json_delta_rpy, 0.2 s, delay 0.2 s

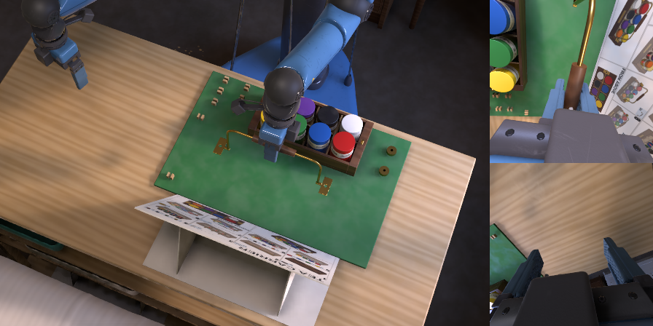R 602 -302 233, 0 0 -100, -20 -98 0, 94. L 541 203 195, 15 1 -99, 98 10 15, 23. Base. Camera 1191 489 1614, -38 -21 -90, -48 88 0

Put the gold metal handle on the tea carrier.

{"left": {"position": {"x": -48.4, "y": 6.6, "z": -0.7}, "grip": 0.10}}
